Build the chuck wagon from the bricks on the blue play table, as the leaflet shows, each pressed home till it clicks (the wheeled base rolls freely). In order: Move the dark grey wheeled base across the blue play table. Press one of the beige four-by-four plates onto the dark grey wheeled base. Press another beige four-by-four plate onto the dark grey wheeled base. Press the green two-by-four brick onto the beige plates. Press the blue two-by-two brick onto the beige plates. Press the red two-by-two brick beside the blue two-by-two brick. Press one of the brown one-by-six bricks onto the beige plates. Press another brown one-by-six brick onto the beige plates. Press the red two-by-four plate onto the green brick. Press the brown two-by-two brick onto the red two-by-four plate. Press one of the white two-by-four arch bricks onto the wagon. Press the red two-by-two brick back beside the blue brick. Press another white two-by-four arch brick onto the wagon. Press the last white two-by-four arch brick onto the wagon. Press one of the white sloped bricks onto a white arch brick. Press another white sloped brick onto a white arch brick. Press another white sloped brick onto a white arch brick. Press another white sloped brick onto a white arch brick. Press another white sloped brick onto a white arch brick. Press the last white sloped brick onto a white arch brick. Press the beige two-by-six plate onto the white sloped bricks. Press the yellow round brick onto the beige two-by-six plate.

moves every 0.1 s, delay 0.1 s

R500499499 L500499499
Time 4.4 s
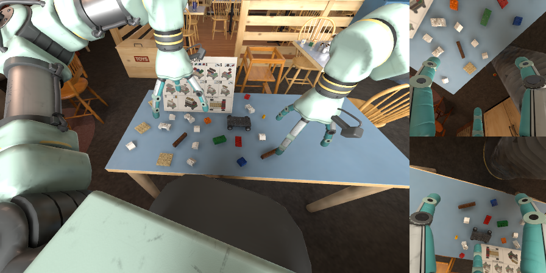C551 R564578314500600500405500530142t500418647i571541647m429541647e621536276 L479564335501600500595499470142t500582647i571459647m429459647e411523328 E519551

B503500506
B510500520
B518501538
B526501553
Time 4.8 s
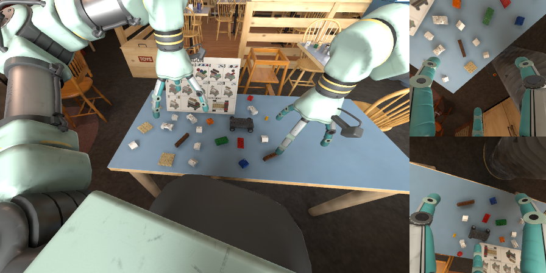C550 R563577317500600500404500530142t500418647i571541647m429541647e620536277 L477564337500600500595500470142t500582647i571459647m429459647e411523331 E519551

B530501560
B529501560
B525502551
B518501537
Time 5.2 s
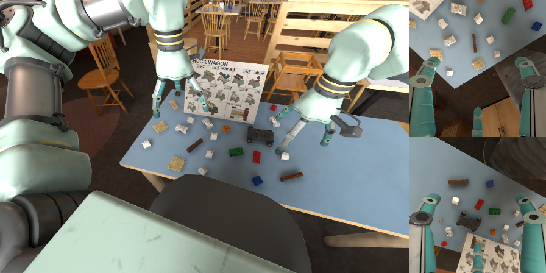C551 R563580316499600499405500531142t500418647i571541647m429541647e620537272 L478566337500600499595499469142t500582647i571459647m429459647e412524329 E519551

B508500518
hold
hold
hold
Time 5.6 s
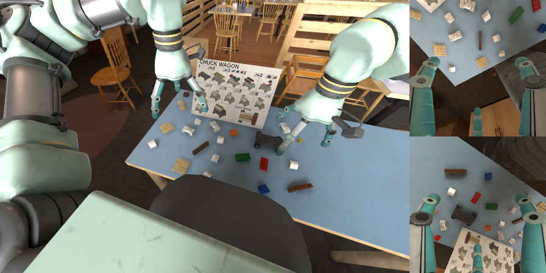C551 R566576313500600499405500532142t500418647i571541647m429541647e622534274 L481562335501600500595499468142t500582647i571459647m429459647e413521330 E519551

hold
hold
hold
hold
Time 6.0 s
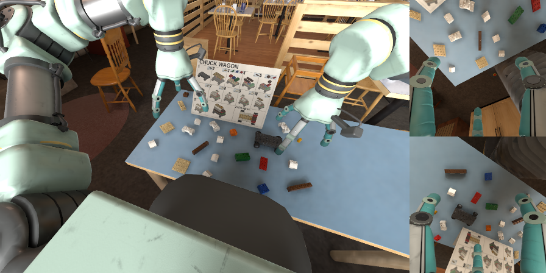C551 R566576315500600499405500532142t500418647i571541647m429541647e621534275 L481563337500600500595499468142t500582647i571459647m429459647e413521331 E519551

hold
E493500
E472501
E446503
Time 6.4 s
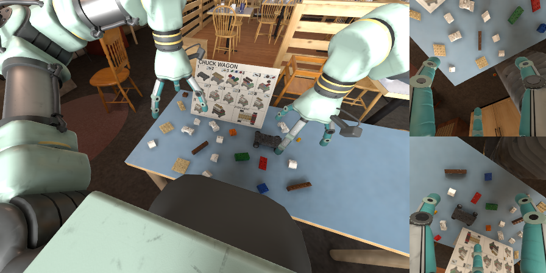C551 R564579318500600499405500531142t500418647i571541647m429541647e620538279 L478566339501600500595499469142t500582647i571459647m429459647e411524333 E518551

E429504
R500499499 E433503
E455502
hold
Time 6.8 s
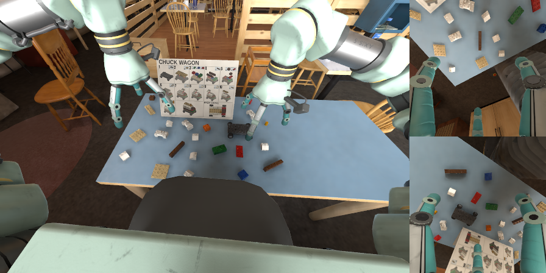C552 R543579332500600499400500507142t500418647i571541647m429541647e607537307 L455566332501600500600499492142t500582647i571459647m429459647e391524310 E503551

hold
hold
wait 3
R496499503501501500500 L499502498t500494500i495503500m505503500
R490499509503502501500 L498504498t500488500i489506500m511506500
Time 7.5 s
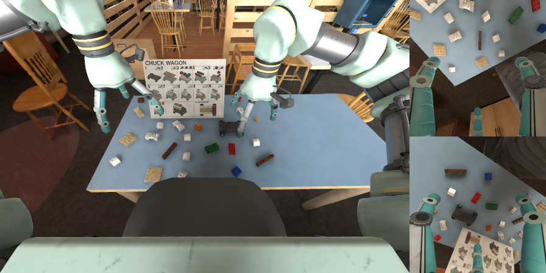C551 R534578333500600499400500500142t500418647i571541647m429541647e599536313 L446565327501600500600499500142t500582647i571459647m429459647e384523300 E500552

R482500516505504501500 L496509497t500489500i490506500m510506500
R476501522507505502500 L494512496t500491500i491505500m509505500
R470501528508506502500 L492515494t500494500i490506500m510506500
R466501531509507503500 L491517493t500495500
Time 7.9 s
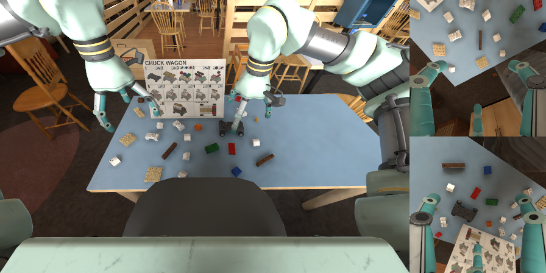C551 R529578338499600503400499503142t500418647i571541647m429541647e595537315 L445567327501600500600499500121t500569647i559466647m441466647e382525300 E500552

R463501533510508503500 L491518493t500495500i497502500m503502500
R462501535511508503500 L491519493t500495500
R463502535511508503500 L491519493t500497501i490505500m510505500
R464502535511508503500 L490519493t500501500i498501500m502501500
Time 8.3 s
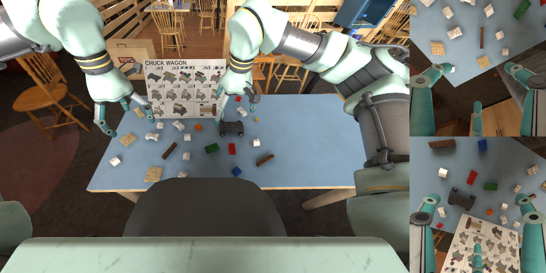C552 R520580350497599513401496511142t500418647i571541647m429541647e587539322 L444574326501600500600499500106t500562647i553470647m447470647e381530298 E500552

R464502534511508503500 L491518493t500497500i496502500m504502500
R464501534511508503500 L491519493t500498499i503498499m497498499
R464501535511508503500 L492518493
R464501535511508503500 L492519493i503499500m497499500
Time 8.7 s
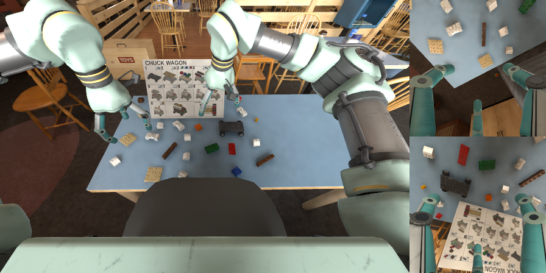C552 R508581362496597524402491518142t500418647i571541647m429541647e576540326 L440580324501600500600499500098t500559647i548472647m452472647e377534296 E500552

R464501536511508503500 L492519493
R464501535511508503500 L491519493
R464501536511508503500 L491520493
R464502536511508503500 L491520493
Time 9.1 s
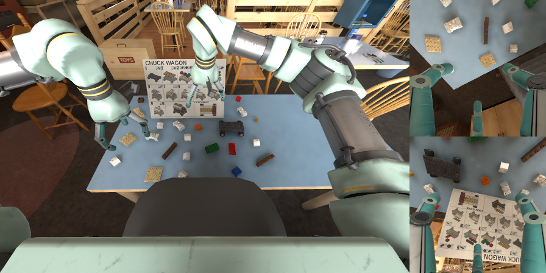C552 R496582374496593535404486526142t500418647i571541647m429541647e564541328 L438587322501600500600499500102t500559647i551471647m449471647e374538294 E500552

R464502536511508503500 L491520493
R463502536511508503500e452504499 L491519493
R463501535511509503500 L491518493
R463501534511508503500 L491518493
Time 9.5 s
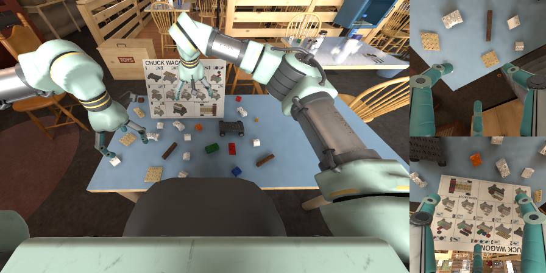C552 R485583386497589546407480532142t500418647i571541647m429541647e550543329 L435593321501600500600499500102t500559647i551471647m449471647e372542290 E500552

R466502531510508503500e448502491 L491517492
R469502529510507503500 L492515493
R475501524508506502500 L494512494
R482499519507504502500 L496509496
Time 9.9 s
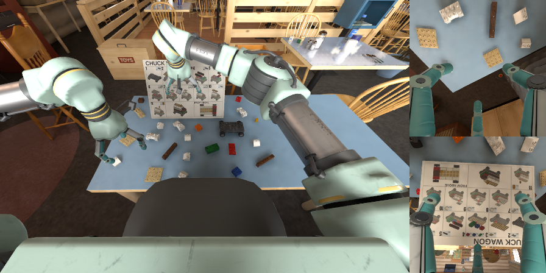C552 R475583394498584555411474537142t500418647i571541647m429541647e536543324 L433599316501600500600499501102t500559647i551471647m449471647e371545284 E500552

R490498511e476500493 L498505497
hold
R499498501
hold
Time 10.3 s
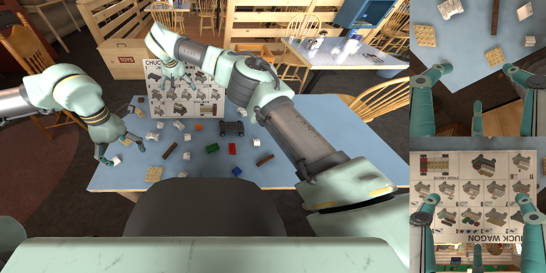C552 R469584402500580559413471539142t500418647i571541647m429541647e526543325 L430602318501600500600499500102t500559647i551471647m449471647e368546286 E500552

L501499499
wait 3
R502498498
R503497497 L502497498
hold
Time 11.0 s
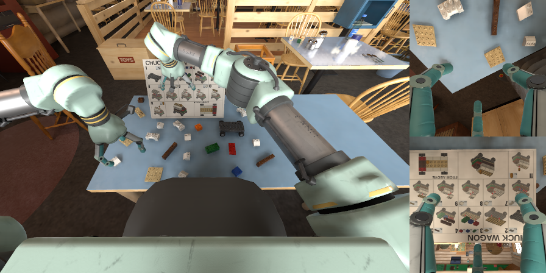C552 R468584402499580560413470539142t500418647i571541647m429541647e525543324 L430602318501600500600499500102t500559647i551471647m449471647e368547286 E500552

hold
hold
R501498498
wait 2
R507500495499499500500t500506500i495497500m505497500
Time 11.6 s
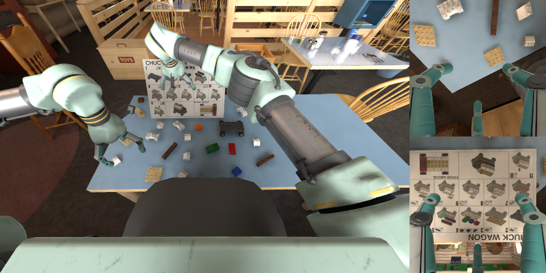C552 R469583402500580560413470539142t500418647i571541647m429541647e526543325 L431602318501600500600499500102t500559647i551471647m449471647e368546286 E500552

R513501491497498499500t500512500i490494500m510494500
R523504486494496499500t500511500i490494500m510494500
R530507481492494498500t500509499i491495499m509495499
R538509477490492498500t500506500i492496500m508496500
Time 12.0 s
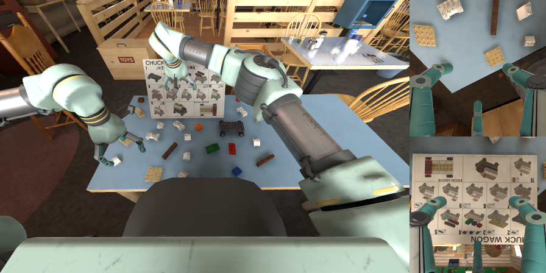C552 R473584399499582557412472538123t500430647i560535647m440535647e531543326 L431602318501600500600499500102t500559647i551471647m449471647e368546286 E500552

R543511474488491497500t500505500i496498500m504498500
R545511473487490497500t500502500i499499500
R545511474486490496500t500502501i490494500m510494500
R545511474486489496500t500499500i498499500m502499500
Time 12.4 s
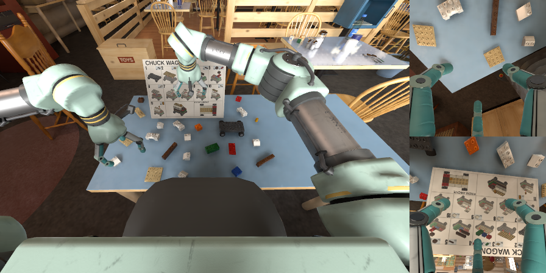C552 R485588392496589546408479532111t500436647i555532647m445532647e546543329 L430601318501600500600499500102t500559647i551471647m449471647e368546286 E500552

R545511475486489496500t500504500i494497500m505497500
R546512475487490497500t500502500i503502500m496502500
R547514475487490497500t500502500
R547516477486490497500
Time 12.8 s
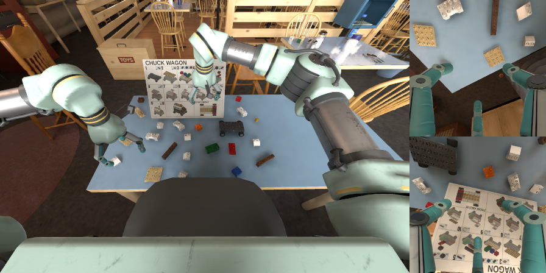C552 R499592384495594533404487524104t500438647i551529647m449530647e561543329 L430602318501600500600499500102t500559647i551471647m449471647e368546286 E500552

R546519479486490496500
R546522482486490496500
R546525484487490496500
R546527488487490497500
